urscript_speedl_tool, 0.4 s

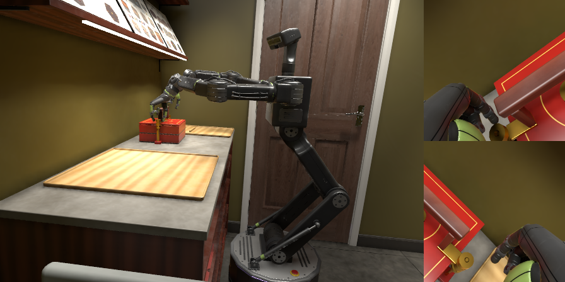R -240 163 1667, 0 100 0, -99 0 -10, 22, tips 15 21 124, 16 73 125, 6 43 74, -10 40 66, -21 39 59. L -271 202 1392, 0 100 0, 100 0 -5, 19, tips 15 -23 125, 16 -70 125, 6 -44 74, -10 -40 66, -21 -39 60. Base. Camera 1196, 1 22 98, 100 -4 0

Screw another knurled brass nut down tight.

speedl(in_tool([0.000, 0.000, 0.000, 0.00, 0.00, 0.00]), a=5) # right
rq_move(195) # right
set_thumb([0.000, 0.000, 0.000]) # right
set_index([0.000, 0.000, 0.000]) # right
set_middle([0.000, 0.000, 0.000]) # right
set_ring([0.000, 0.000, 0.000]) # right
set_little([0.000, 0.000, 0.000]) # right
speedl(in_tool([0.000, 0.000, 0.000, 0.00, 0.00, 0.00]), a=5) # left
rq_move(232) # left
set_thumb([0.000, -0.016, 0.000]) # left
set_index([0.000, 0.009, 0.000]) # left
set_middle([0.000, 0.000, 0.000]) # left
set_ring([0.000, 0.000, 0.000]) # left
set_little([0.000, 0.000, 0.000]) # left
set_base([0.000, 0.000, 0.000])
